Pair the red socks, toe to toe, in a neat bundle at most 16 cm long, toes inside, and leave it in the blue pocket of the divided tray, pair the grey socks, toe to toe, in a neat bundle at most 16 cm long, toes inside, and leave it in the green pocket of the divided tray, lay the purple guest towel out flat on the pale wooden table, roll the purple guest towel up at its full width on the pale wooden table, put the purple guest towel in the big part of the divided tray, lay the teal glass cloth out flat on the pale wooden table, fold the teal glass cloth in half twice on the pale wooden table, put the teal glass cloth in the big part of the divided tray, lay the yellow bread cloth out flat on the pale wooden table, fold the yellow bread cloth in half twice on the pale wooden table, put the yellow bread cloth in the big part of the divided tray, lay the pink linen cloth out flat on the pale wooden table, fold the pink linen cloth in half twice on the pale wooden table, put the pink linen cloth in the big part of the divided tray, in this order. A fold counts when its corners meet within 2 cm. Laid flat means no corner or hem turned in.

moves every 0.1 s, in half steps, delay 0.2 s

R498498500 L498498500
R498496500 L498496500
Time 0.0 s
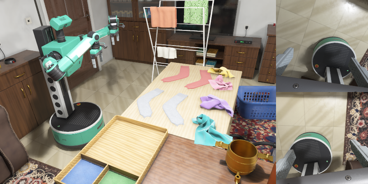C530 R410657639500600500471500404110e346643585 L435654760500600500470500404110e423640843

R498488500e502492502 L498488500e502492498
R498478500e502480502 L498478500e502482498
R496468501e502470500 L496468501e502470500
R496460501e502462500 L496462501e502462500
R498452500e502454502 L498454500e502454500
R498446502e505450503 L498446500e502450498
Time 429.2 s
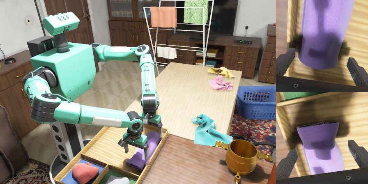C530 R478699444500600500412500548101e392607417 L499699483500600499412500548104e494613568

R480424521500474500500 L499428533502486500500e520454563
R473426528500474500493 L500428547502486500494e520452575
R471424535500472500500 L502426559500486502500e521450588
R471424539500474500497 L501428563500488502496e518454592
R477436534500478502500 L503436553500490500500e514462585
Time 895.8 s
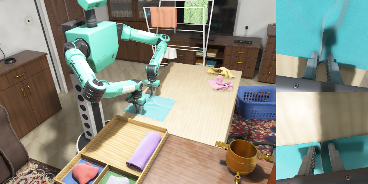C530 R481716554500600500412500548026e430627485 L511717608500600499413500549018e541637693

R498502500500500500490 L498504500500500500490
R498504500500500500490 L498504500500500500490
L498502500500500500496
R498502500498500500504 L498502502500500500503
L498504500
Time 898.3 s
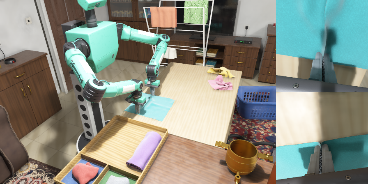C530 R481716554500600499412501548002e430628485 L511717608500600499413500549003e541637693

hold
hold
hold
hold
hold
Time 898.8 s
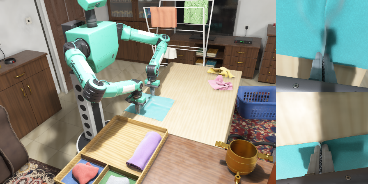C530 R481716554500600499412501548002e430628485 L511717608500600499413500549003e541637693

hold
hold
hold
hold
hold
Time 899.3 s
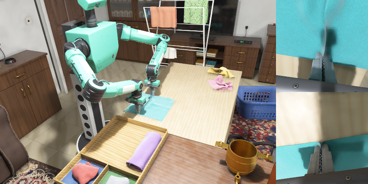C530 R481716554500600499412501548002e430628485 L511717608500600499413500549003e541637693

hold
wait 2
R498502500
R498494500 L498492502
R498482500 L500480502
R500460500502500500500 L500460500502498500500
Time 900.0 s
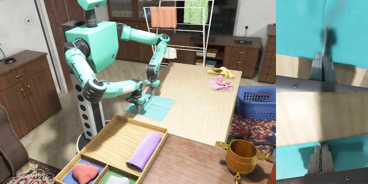C530 R481716554500600499412500548002e430627485 L511717608500600499413500549003e541637693

R502440500 L498440500
R500424502 L498424500
R501414506 L500414502
R502406508e505448497 L503408503
R504402507e505444497 L505406505
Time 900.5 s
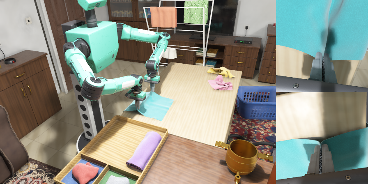C530 R481703554500600500412500548002e428620482 L511703608500600500412500548003e543630694

R507404503500494502500 L505408505500496500500e508448509
R511408502500488502500 L504412509500490500500e506450509
R525412503500484500500 L499414515500484500500
R536422507500480500500 L493422524500480500500
R542438507500478500500 L489436525500478500500
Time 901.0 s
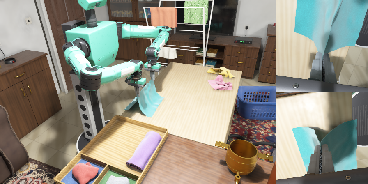C530 R484679555500600500410500543002e429606482 L513679610500600500410500544003e544617697

R541458510500476500500 L485458524500474502500
R541478508500472500500 L482476520502472502500
R541488510500468500500 L479486517500470500500
R543494511500468498500 L477492517500468500500
R546494513500468498500 L476492520500466500500
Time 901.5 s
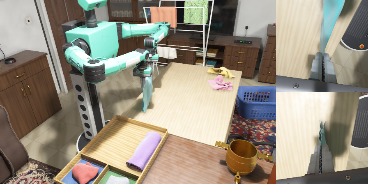C530 R495667556499600500403499522002e437601486 L509667616500600500403500523003e544613701

R548494514500466498500 L474494522500466500500
R548494514500466500500 L472496520500468500500
R547494519500468500500 L473496518500468500500
R545496521500468500500 L475496516500466502500e498494502
R544498523500468498500e540496532 L474496514500466502500e498494502
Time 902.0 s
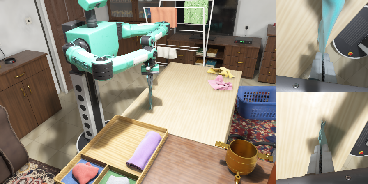C530 R507665560499600500400500493002e446601492 L503666620500600500400500494003e543613704

R540498524500468498500 L476494513500468500500
R536496525500466498500 L478494513500468500500
R530502526500466500500 L480500510500468500500
R533498530500468500500 L482498504500468500500
R533500532500468498500 L482498502500466500500
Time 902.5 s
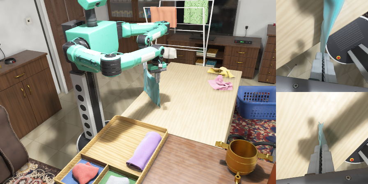C530 R518665566500600500407500464002e455601500 L498665624499600500406499465003e543612704

R534500536500468498500 L480498500500466500500
R535500538500466498500 L477498499500468500500
R535500538500466500500 L477500497500468500500
R535500538500468500500 L478500494500468500500
R533500540500468500500 L478502492500468500500
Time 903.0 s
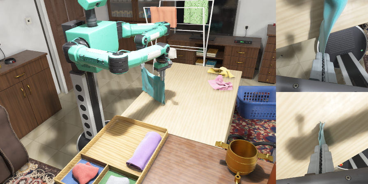C530 R528666575500600500421500438002e464602510 L493665624500600500421499439003e544613701

R530500545502468498500 L478502490500466500500
R528500545502468498500 L479502490500466500500
R528500543500468498500 L481500490500468500500e503500477
R522500536500474500500 L484500491500474500500
R514502528500482500500 L488500492500482500500
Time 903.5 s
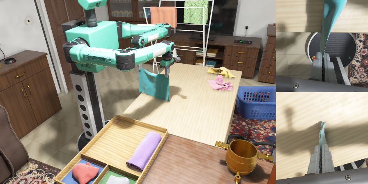C530 R537666586500600500442500418002e472604522 L488666622500600500442499418003e545615695

R505500515500490500500 L492498493500490500500
hold
hold
hold
R498498498
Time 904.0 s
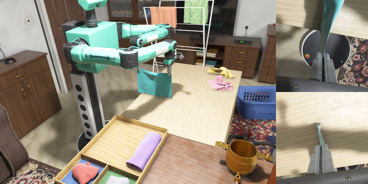C530 R540667591500600500452500412002e475604526 L486666621500600500452499412003e545615692

hold
R497498497 L496500499
hold
hold
hold
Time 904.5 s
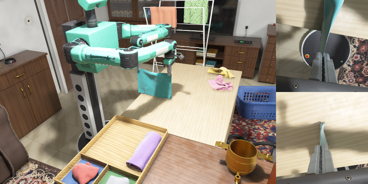C530 R540667590500600500452500412002e474604526 L486666621500600500452499412003e545615692

hold
hold
hold
hold
hold
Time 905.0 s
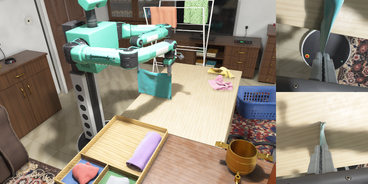C530 R540667590500600500452500412002e474604526 L486666621500600500452499412003e545615692

hold
hold
hold
hold
hold
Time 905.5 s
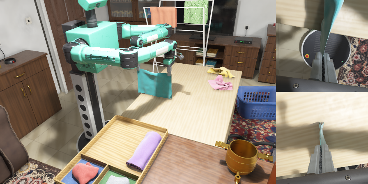C530 R540667590500600500452500412002e474604526 L486666621500600500452499412003e545615692

hold
hold
hold
hold
R491500498503498497500 L495502495503500497500
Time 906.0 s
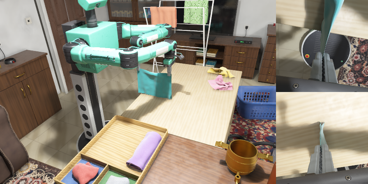C530 R540667590500600500452500412002e474604526 L486666621500600500452499412003e545615692

R487504495509498494500 L490506490509500494500
R484512481512500491500 L483516479512500491500
R481520469516500490500 L479522468514500491500
R478528464518500490500 L478530464518500490500
R474532465518500490500 L478536464518500490500
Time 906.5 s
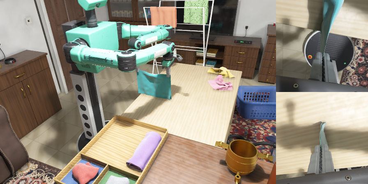C530 R538669587505600508452509413002e470608517 L484670617505600507452509413003e546616679

R476538464520500490500 L476542462520500490500e484506397
R478542462522500489500 L473544461520500488500e478484388
R475546458522500489500 L475546460520500488500e473488393
R472546457522500487500e435546444 L478548462520500488500e469526411
R473544459520500488500 L478546464520500490500e465546422
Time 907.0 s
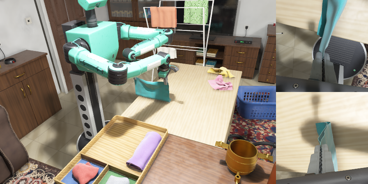C530 R532680577514596525454529416002e456619501 L478681607515596525454529416003e541616651

R477542460520500490500 L478544462520500490500
R478544462520500490500 L478544462518500490500
R479548459518500490500 L475544460516500490500
R477548460518500490500 L477546458516500490500
R477546460518500490500 L478546456516502490500
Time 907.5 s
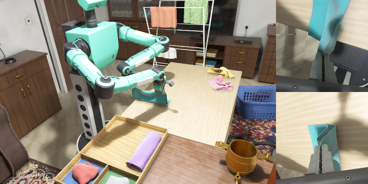C530 R526692566523588542458548423002e438630490 L473693597523588542458548423003e530626631

R477544460516500490500 L479546458516502490500
R477542460514500491500 L475542458514500491500
R477536460514500491500 L475538458512500491500
R475532458515500493500 L475536458512500491500
R476530462513500493500 L478532464513500493500
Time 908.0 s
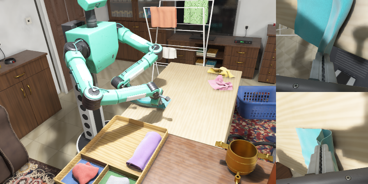C530 R520704555530579554463562431002e423640485 L467705585530579554462562431003e516634615

R481528467513500493500 L479528470511500494500
R482526475509500494500 L482524475509500494500
R483520479507500496500 L483520479505502497500
R486514484503500497500 L486514484503502497500
R492510491503500497500 L492510490
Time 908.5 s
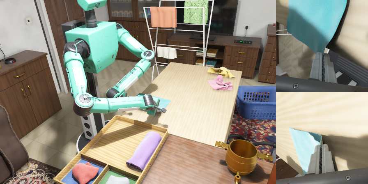C530 R515711546534571561466570437002e412647484 L462712576534571561465570438003e503639606

R496504499
R498500500
hold
L498498502
hold
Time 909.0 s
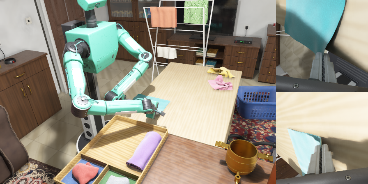C530 R514713545535570563467572438002e410648484 L460714575535571561465571438003e500640605

hold
R499498504
R499496506 L501498504
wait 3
R498494502498500500515 L498494502502500500514
R498490500497500503522 L498488500500500500522
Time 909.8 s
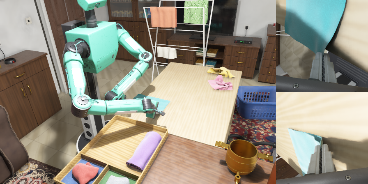C530 R514713545535570563467572438002e410648484 L461713575535571562466571438003e500640605

R492484490491502506500e506474491 L492482491493500504500
R486480481484502510508 L486478483483498508508
R484470481476500513500 L486472481476498513500
R488460492473498516508 L488464484473500516508e537470519
R497444505469500517500 L497446495469500517500
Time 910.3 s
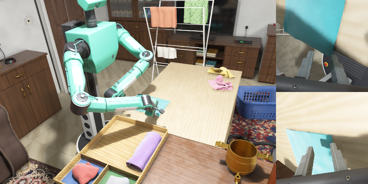C530 R512709542530578554462562431032e411640481 L458709572530578555463563432032e503638606

R503432516469502517504 L503432505469502517504
R505436513474508514500 L514436516476510513500
R505446503484516510500 L518446519484518510500e545448527
R503456495493524506500 L527454519493528504500e535444519
R500464492498528500500 L536460523500536500500e530444518
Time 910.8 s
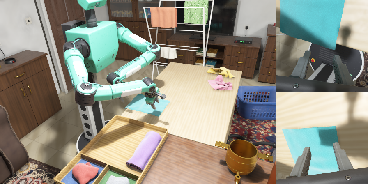C530 R512694543522592533451540422044e420627481 L460695573522592533451540423044e517627614

R500470492502532498500 L545466527504538499500e528430518
R501472494502532498503 L551470530502538498504e530424524
R501470494502532498500 L557472527502538498500e531436532
R499472496502532498500 L559476526502538498500
R499476496502534500500 L561476526502538498500
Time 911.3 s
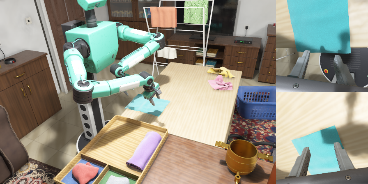C530 R512686540531591526432540439047e417623479 L472686579533591524428541443048e524610620

R499476496502532500500 L561474526502538498500
R498476498502532498500 L554476525502538498500
R498476498502532498506 L550476522502538498505
R498476500501530494500e495492497 L545474521500538492500
R500476502499528488497e491494496 L545474521499536486497
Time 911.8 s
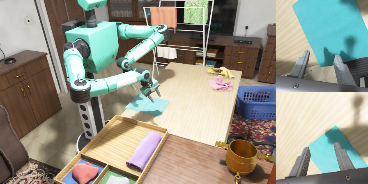C530 R512680539538591518418542462053e415622478 L487680584541591513414542471053e533600632

R497474507501526484500 L545472519499534484500
R494474509501526484500 L547472519497534484500
R490476512501526484500 L547472517496534482500
R489478517500528482500 L545474517496534482500
R486478519501528484500 L542474516496534482500
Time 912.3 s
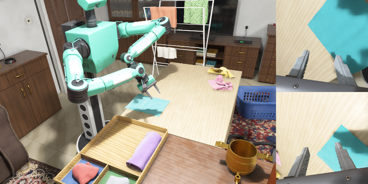C530 R511674540553585507417553483050e412622477 L500674589554584496416554498050e536589643

R484476522499526484500 L542474516497536484500
R485476526499526484500 L542476514497536484500e507460554
R483478528501526484500 L541476510497534484500
R481478527501526484500 L539476508496534482500
R479478527501526484500 L537478509496534482500
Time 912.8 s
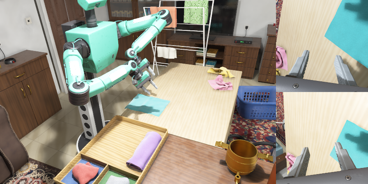C530 R507669546565576493424565502050e413626478 L511667591561575475428566521050e539579656

R480476529501528484500 L537478509496534482500
R480478531501526484500 L535480509497534484500
R483484526499522486500 L528484506497528488500
R488490519498516490500 L520486506498520490500e505502552
R492494510 L509492502499510494500e505510532
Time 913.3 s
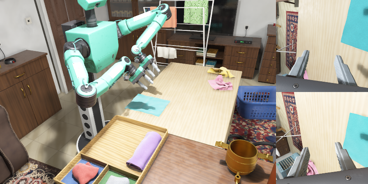C530 R502664553572566478437575519050e421633482 L520663593560566455446575538050e540574672

R497496503500502498500e507496503 Le503508514
hold
hold
R497500503
L498498502
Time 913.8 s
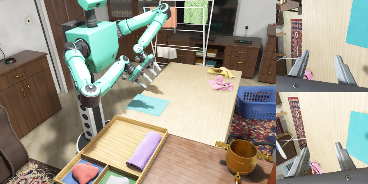C530 R502663554573564475439577521050e424634483 L522662593560564452450577540050e541575676

hold
R498500502
hold
hold
hold
B497500500
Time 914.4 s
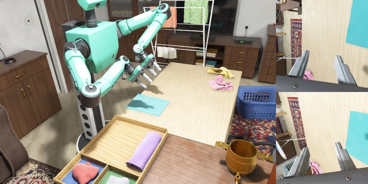C530 R502663554573564475439577520050e424634484 L522662593560564452450577540050e541575676

B487500500
B473499499
R491494504 B460499499
B449499499
B441499499
B436499499
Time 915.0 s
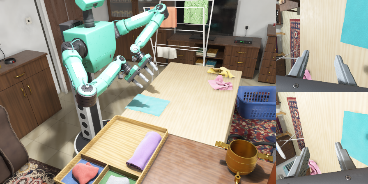C530 R490663559572564475439577521050e410634490 L511662598560564452450577540050e527575682

B436499499
B438499499
B444499499
B454500499
B467500499
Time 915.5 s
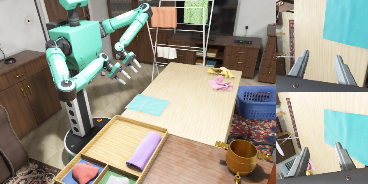C530 R461663574572564475439577521050e381634505 L482662613560564452450577540050e499575697

B480500500
hold
hold
hold
hold
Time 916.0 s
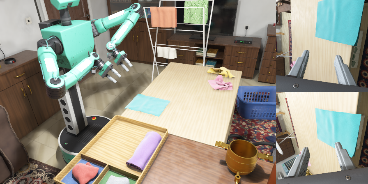C530 R451663580572564475439577521050e373634510 L471662619560564452450577540050e491575701

hold
hold
hold
hold
R498500500
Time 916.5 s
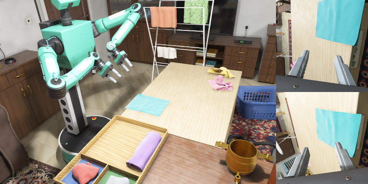C530 R451663580572564475439577521050e373634510 L471662619560564451450577540050e491575701

R498508502e500510500 L498508502e500510502
R497520503e500522500 L497520503e500524502
R498534502e500536500 L498534500e500538502
R500542500e498544500 L498542500e500546500
R500552500e496550501 L498552500e503554497
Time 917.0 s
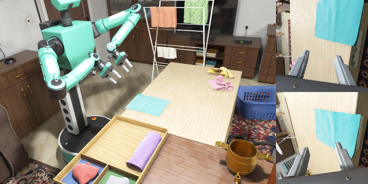C530 R451666580572564475439577521050e373638510 L471665619560564452450577540050e491579701

R498550500e496548501 L498552502e503552497
R497546503e498544500 L498546502e502548498
R498538502e500540500 L498538500e500540500
R498538502e500540500 L498538500e500540500
R498536500e500540500 L498538500e500540502
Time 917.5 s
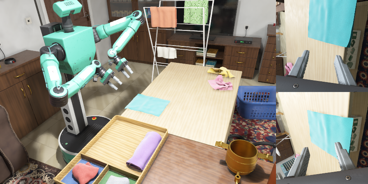C530 R451679580572564475439577521050e372650510 L471678619560564452450577540050e492592701

R498540500e500542500 L498540502e500542502
R498542502e500542500 L498540502e500544502
R498538502e500540500 L500538500e500540502
R498538502e500540500 L498538500e500542502
R500538500e500540500 L498538500e500542502
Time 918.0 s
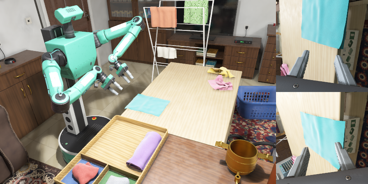C530 R451690580572564475439577521050e372661510 L471688619560564452450577540050e491602701

R500540500e500542500 L498540502e500542502
R498538500e500542500 L500540502e500542502
R498538502e500542500 L498538502e500542502
R498536502e500540500 L498536500e500540500
R498534500e500536500 L498532500e498536502
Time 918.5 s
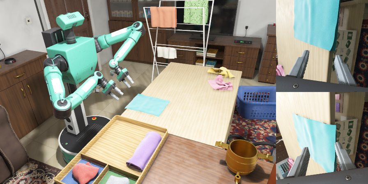C530 R451700580572564475439577521050e372671510 L471699619560564452450577540050e491613701

R498524500e502530498 L498524500e497528505
R498512500e502518500 L498512502e497516505
L498502502
hold
R498500502
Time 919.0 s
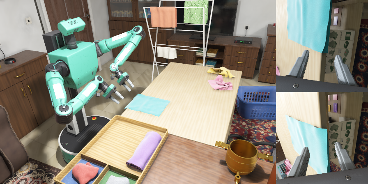C530 R451707580572564475439577521050e373677510 L471705619560564451450577540050e491619702

hold
R500500502500500500505 L498500500500500500505
R502504500500500498500 L503508497
R503512497 L509518492498500498508
R511524494499500496500 L517532486497500497500e514548497
